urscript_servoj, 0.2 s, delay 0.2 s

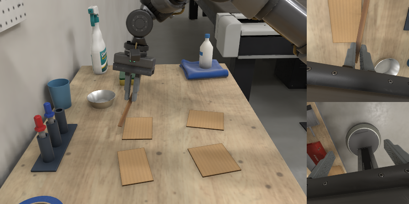R joints 157 -2 -123 109 -31 52 -150, 379 1 183, 0 0 -100, 0 -100 0, 110. L joints -17 132 -29 79 -61 38 -107, 284 768 77, -20 15 -97, 21 97 11, 11. Torso joints 610. Camera -437 686 445, 88 2 -47, 1 -100 -2
servoj([2.7390, -0.0311, -2.1394, 1.9051, -0.5415, 0.9129, -2.6189]) # right
rq_move(0) # right
servoj([-0.2923, 2.2967, -0.5120, 1.3869, -1.0617, 0.6715, -1.8712]) # left
rq_move(230) # left
set_torso([0.610])

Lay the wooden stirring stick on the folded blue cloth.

servoj([2.7382, -0.0311, -2.1403, 1.9044, -0.5414, 0.9130, -2.6197]) # right
servoj([-0.3327, 2.2765, -0.3311, 1.3496, -1.1326, 0.7476, -1.5312]) # left
rq_move(255) # left
